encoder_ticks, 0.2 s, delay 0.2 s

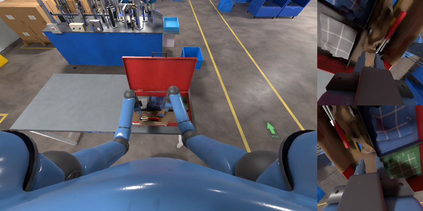R joints -14 21 80 7 -99 -60, 552 -71 902, 1 12 -99, 97 -25 -2, 33. L joints -4 15 88 8 -102 -69, 529 157 897, 1 -14 -99, -96 -27 2, 28. Torso joints 759. Base. Head 0 58. Camera 99 0 1671, 53 0 -85, 0 -100 0
1888,2290,2957,2126,921,1364,33,2006,2217,3054,2139,891,1266,28,759,0,0,2048,2047,2708

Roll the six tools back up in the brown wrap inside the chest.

1878,2293,2951,2115,932,1532,33,2000,2215,3051,2130,903,1448,28,759,0,0,2048,2048,2708
